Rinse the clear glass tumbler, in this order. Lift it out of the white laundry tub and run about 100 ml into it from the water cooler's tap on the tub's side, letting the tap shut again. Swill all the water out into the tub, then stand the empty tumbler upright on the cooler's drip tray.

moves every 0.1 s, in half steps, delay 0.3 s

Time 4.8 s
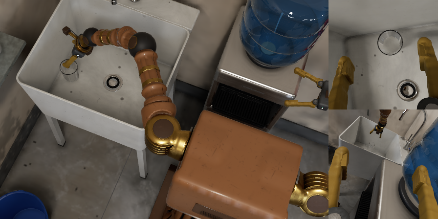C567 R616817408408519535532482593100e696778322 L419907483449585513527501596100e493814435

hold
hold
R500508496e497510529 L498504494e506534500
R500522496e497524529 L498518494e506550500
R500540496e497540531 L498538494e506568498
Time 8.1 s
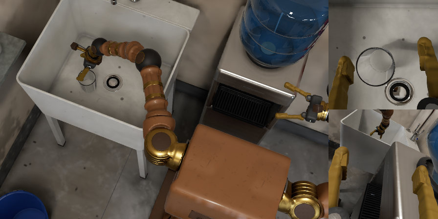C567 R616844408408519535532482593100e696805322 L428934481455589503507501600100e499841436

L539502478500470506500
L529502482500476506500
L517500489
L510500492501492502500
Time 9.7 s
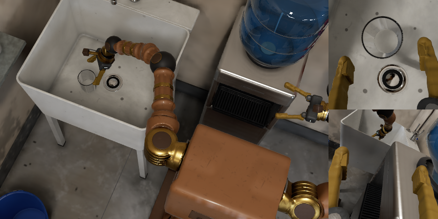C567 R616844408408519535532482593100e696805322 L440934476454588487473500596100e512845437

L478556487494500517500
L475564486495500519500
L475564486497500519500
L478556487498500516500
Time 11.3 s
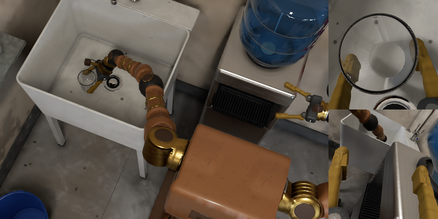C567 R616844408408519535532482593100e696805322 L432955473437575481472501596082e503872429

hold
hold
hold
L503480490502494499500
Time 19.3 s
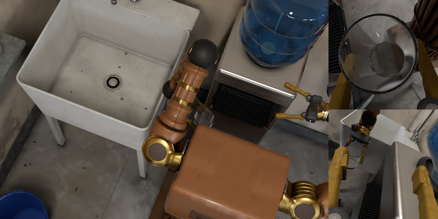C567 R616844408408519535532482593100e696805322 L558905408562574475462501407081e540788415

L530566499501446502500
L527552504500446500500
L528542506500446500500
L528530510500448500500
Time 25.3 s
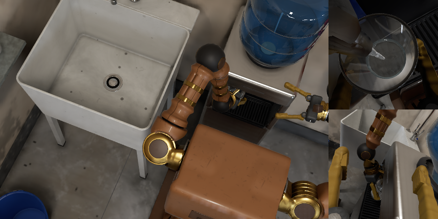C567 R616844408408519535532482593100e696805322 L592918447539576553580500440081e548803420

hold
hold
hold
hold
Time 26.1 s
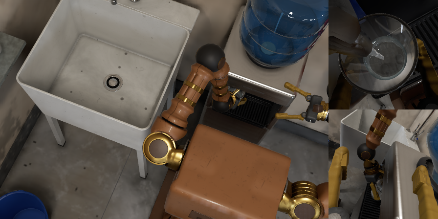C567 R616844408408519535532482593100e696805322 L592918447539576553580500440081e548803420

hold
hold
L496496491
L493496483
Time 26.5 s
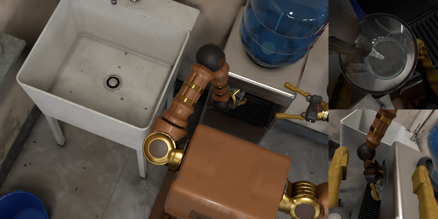C567 R616844408408519535532482593100e696805322 L592918447539576553580500440081e548803420

L489496472
L486496465
L484498459
L483498457
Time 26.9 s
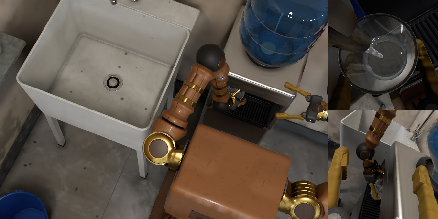C567 R616844408408519535532482593100e696805322 L592918445539576552580500440081e548803420

L484498459
L487498467
L491498478
hold
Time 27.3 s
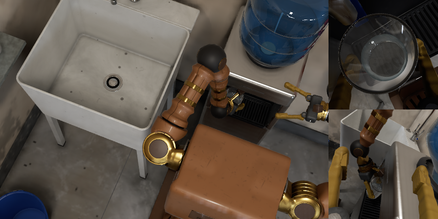C567 R616844408408519535532482593100e696805322 L589918440539576553580500440081e549803420

hold
hold
L500496496
hold
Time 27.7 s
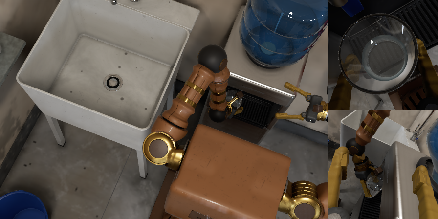C567 R616844408408519535532482593100e696805322 L588918436539576552580500441081e550803419

L497494486
L488494470
L479492448502504499500
L471492428500506500500
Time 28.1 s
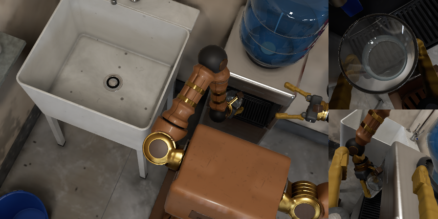C567 R616844408408519535532482593100e696805322 L588918436539576552580500440081e550803419

L469500416500516500500
L470514413500526500500e498538518
L473526422500536500500e493548526
L478532440500544500500e486548529
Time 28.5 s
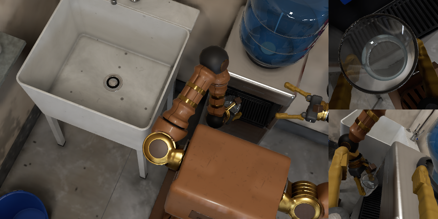C567 R616844408408519535532482593100e696805322 L585917428540576552579500439081e551803419

L481530458500548500500e477536529
L482524471500550500500e468520528
L479514480500550500500e460506524
L477502485500550500500
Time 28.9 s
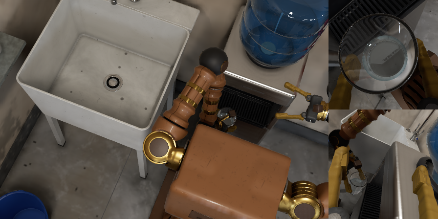C567 R616844408408519535532482593100e696805322 L582921417550575543565500424081e552810421

L476492488500548500500
L475482491500548500500
L476472493500548500500
L474464495500550500500
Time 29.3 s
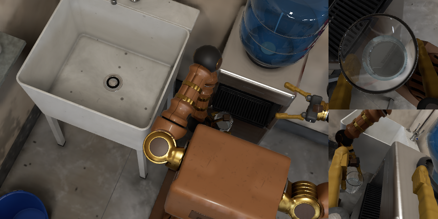C567 R616844408408519535532482593100e696805322 L579924414560575527542500409081e547813425

L473452498500550500500
L471440498500550500500
L472428500500548500500
L470416499500546500500
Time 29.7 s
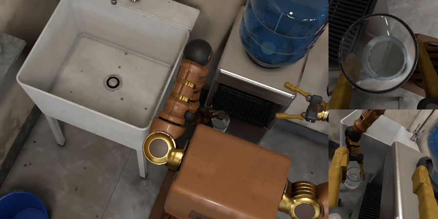C567 R616844408408519535532482593100e696805322 L575920414565575510516499401081e539806426

L468408500500540500500e366432476
L462400508502532499500e381430459
L454394520504520499500e418422440
L443390529e461412419
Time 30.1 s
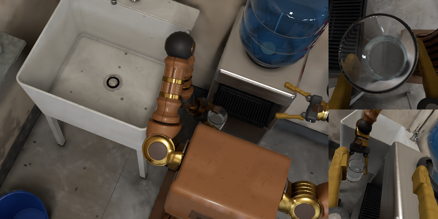C567 R616844408408519535532482593100e696805322 L571910414565575494492499400081e523794424

L430390536500498500500e495412407
L418396543499488503500
L411406548499480503500
L407418554501474502500
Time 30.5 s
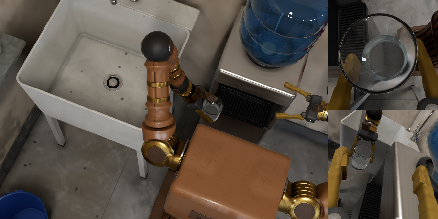C567 R616844408408519535532482593100e696805322 L563892418564575485477501403081e505780414

L414430554500474500500
L423444550499474498500
L436456540497478499500
L450466531497480497500e498502507
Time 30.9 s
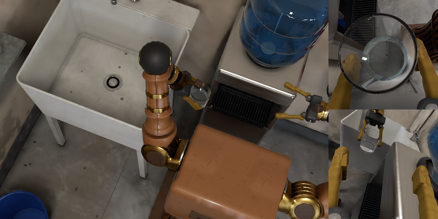C567 R616844408408519535532482593100e696805322 L549877426565576492487500401081e503767398

L463476521497486499500e501506514
Le504510520
hold
hold
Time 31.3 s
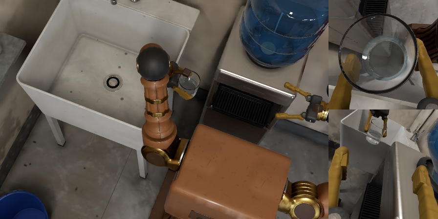C567 R616844408408519535532482593100e696805322 L539871432566575499499499400081e502764391

hold
hold
hold
L487492505496494495500
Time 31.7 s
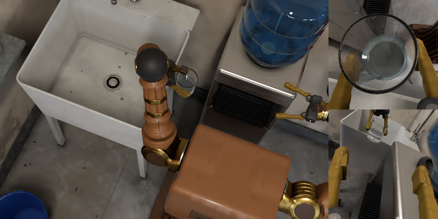C567 R616844408408519535532482593100e696805322 L537870434566575500501499400081e501763390

L473486513492488490500
L455480522483480483500
L444478527479474478500
L439478531473472476500
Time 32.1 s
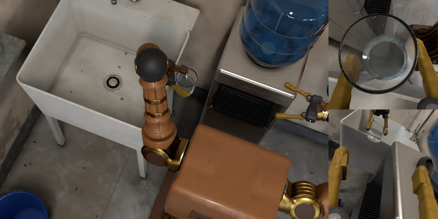C567 R616844408408519535532482593100e696805322 L537870434567574500503498400081e500763390

L437482531470470473500
L440486528469472471500
L443490525469474469500e447552556
L446494521469474469500e445554552
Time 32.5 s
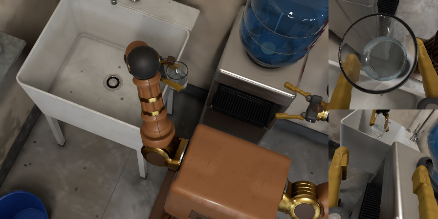C567 R616844408408519535532482593100e696805322 L528866439575566502516485402081e495766393

L449496518466476468500e447556551
L453498517466476468500
L456500513466478468500
L461502511466478468500
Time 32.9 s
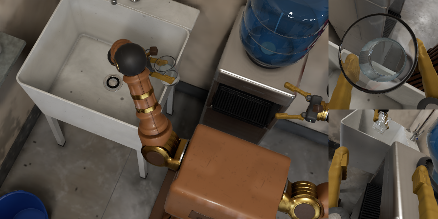C567 R616844408408519535532482593100e696805322 L519865443585553503525464410081e486771398

L465502510466478468500
L469502508464480469500
L471502507463480467500
L472502507463482467500e461562533
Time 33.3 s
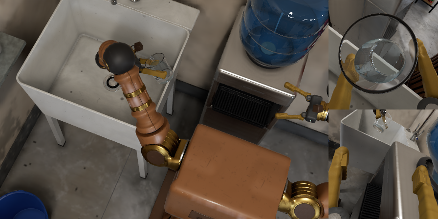C567 R616844408408519535532482593100e696805322 L513866446593538505528443423081e477779403

L474502506463484467500e462562528
L478500504463484467500
L481500506465484466500
L484498504465486466500
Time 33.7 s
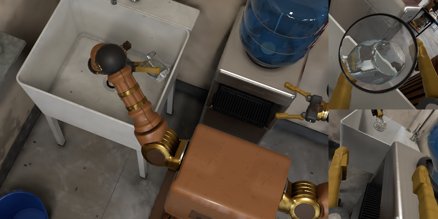C567 R616844408408519535532482593100e696805322 L509866448597524509524426437081e471787407

L484496504465486466500
L484494502463488465500
L486494501464488465500
L486492503464490465500
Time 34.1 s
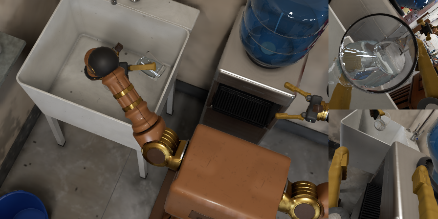C567 R616844408408519535532482593100e696805322 L506867449599508515514412455081e465794408

L488490503464490465500e475548508
L489488504464490463500
L489486504464490463500
L489484504466492462500
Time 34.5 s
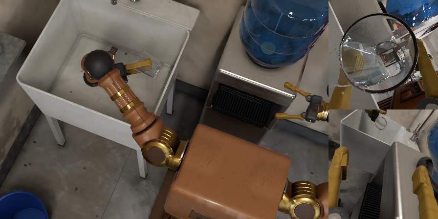C567 R616844408408519535532482593100e696805322 L503866450597492521498403474081e461800409

L487484505466492464500e471540492
L489484504471494466500e466540485
L490486502476496473500e467536483
L494490500484498483500e479528491
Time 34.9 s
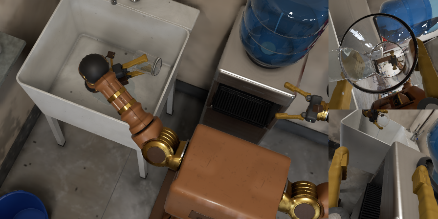C567 R616844408408519535532482593100e696805322 L501864452592476530476403496081e457805409

Le491520499
hold
L500498496499500498500
hold
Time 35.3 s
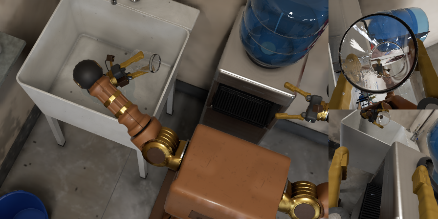C567 R616844408408519535532482593100e696805322 L500863453587467536462408507081e452809405

hold
L510494492506502509500
L522492489511504517500
L535490486517506528500
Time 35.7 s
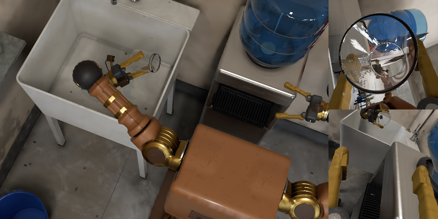C567 R616844408408519535532482593100e696805322 L500863453587466537461408507081e451810405

L545490484522508534500
L553492481526510539500
L558492477528512543500
L566492472530514542500
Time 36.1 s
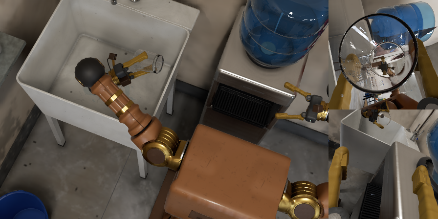C567 R616844408408519535532482593100e696805322 L503862452589471534468405504081e454806406

L577492465529514540500e558444509
L590494460531516539500e559446509
L599496452530518538500e563448507
L611504443530520538500e569452511
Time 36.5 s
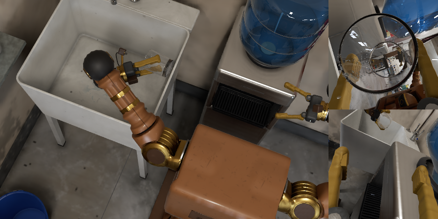C567 R616844408408519535532482593100e696805322 L512861450596488526490401490081e461796407

L619512436531522535500e573460516
L623522432530524533500e574472524
L622532428531524531500e573486533
L618548428531526531500e572504545
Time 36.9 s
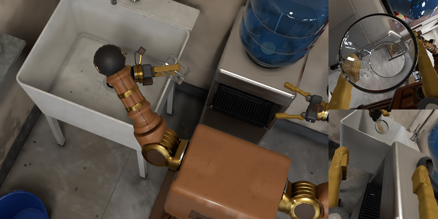C567 R616844408408519535532482593100e696805322 L530861442599508515512405472081e470786406

L611564428533526528500e572522557
L600582432534526527500
L588598439536526525500
L579608449538522526500
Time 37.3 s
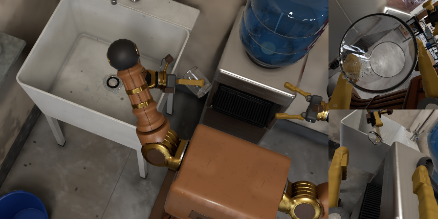C567 R616844408408519535532482593100e696805322 L550867432597523505523415453081e480781408

L569616457539518528500
L561618465540514529500
L554620468540508529500
L548616475540502531500e638574549
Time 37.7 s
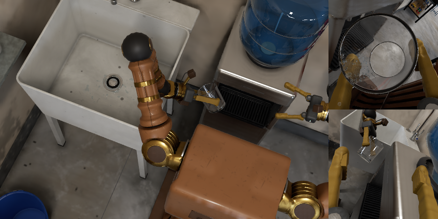C567 R616844408408519535532482593100e696805322 L565883423593537498526430434081e490788418

L543610479539498532500
L536600483537492535500
L533588485536488535500
L528576489534484536500
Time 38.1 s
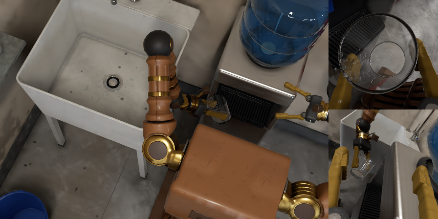C567 R616844408408519535532482593100e696805322 L574902419585552504533451419081e506799428

L524562490532480537500
L520546490529476536500
L518530491525470535500e612510445
L518508491518464529500e571498457
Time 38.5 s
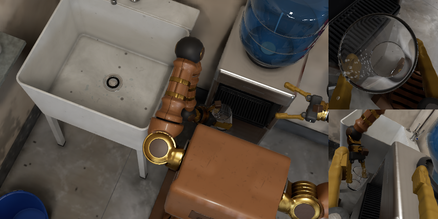C567 R616844408408519535532482593100e696805322 L579915418575564517544472414081e532807429

L520490490511456522500e535492473
L525470492505452513500e510482483
L532462500502452506500e492482497
L550472529501460502500e486486503
